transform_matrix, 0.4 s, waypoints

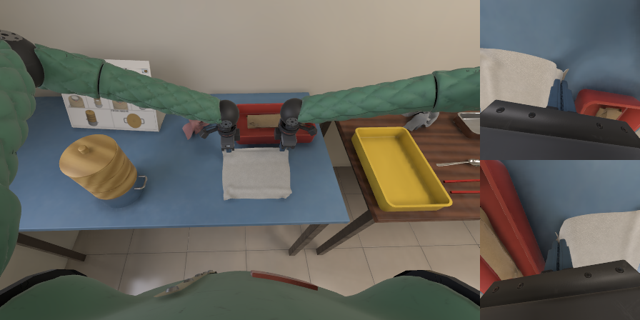R 672 -173 65, 8 1 -100, -100 -3 -8, 2. L 663 46 68, 9 0 -100, 99 4 9, 2. Base. Head 0 55. Camera 138 -1 752, 57 0 -82, 0 -100 0
right matrix: 0.035 -0.996 0.081 0.672 -0.999 -0.035 0.008 -0.173 -0.005 -0.081 -0.997 0.065; gripper: 0.002
left matrix: -0.038 0.995 0.094 0.663 0.999 0.038 0.000 0.046 -0.004 0.094 -0.996 0.068; gripper: 0.002
base: 0.000 0.000 0.000
head: 0.002 0.959

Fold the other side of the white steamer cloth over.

right matrix: 0.032 -0.980 0.196 0.654 -0.999 -0.030 0.012 -0.173 -0.005 -0.197 -0.980 0.061; gripper: 0.001
left matrix: -0.030 0.976 0.217 0.647 1.000 0.029 0.008 0.047 0.001 0.217 -0.976 0.061; gripper: 0.001
